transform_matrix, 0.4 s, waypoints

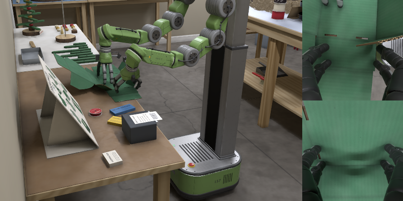R 630 -55 856, 8 1 -100, 0 100 1, 121, tips 19 -68 146, 18 69 146, -18 67 147, -18 -67 147. L 572 148 873, 2 -53 -85, -100 -4 0, 90, tips 18 53 147, 18 -53 147, -18 -53 147, -18 53 147. Base. Camera 1092 1734 1574, -35 -84 -42, -92 38 1
right matrix: -0.997 -0.001 0.080 0.630 0.000 1.000 0.011 -0.055 -0.080 0.011 -0.997 0.856; gripper: 0.121; thumb: 0.019 -0.068 0.146; index: 0.018 0.069 0.146; middle: -0.018 0.067 0.147; ring: -0.018 -0.067 0.147
left matrix: 0.040 -0.999 0.020 0.572 -0.847 -0.044 -0.529 0.148 0.529 0.005 -0.848 0.873; gripper: 0.090; thumb: 0.018 0.053 0.147; index: 0.018 -0.053 0.147; middle: -0.018 -0.053 0.147; ring: -0.018 0.053 0.147
base: 0.000 0.000 0.000

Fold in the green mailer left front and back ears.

right matrix: -0.997 -0.004 0.081 0.627 0.000 0.999 0.051 -0.052 -0.081 0.051 -0.995 0.837; gripper: 0.106; thumb: 0.018 -0.039 0.150; index: 0.018 0.053 0.150; middle: -0.018 0.068 0.147
left matrix: 0.116 -0.992 -0.042 0.583 -0.760 -0.062 -0.647 0.179 0.640 0.107 -0.761 0.880; gripper: 0.102; thumb: 0.018 0.058 0.147; index: 0.018 -0.058 0.147; middle: -0.018 -0.059 0.147; ring: -0.018 0.058 0.147
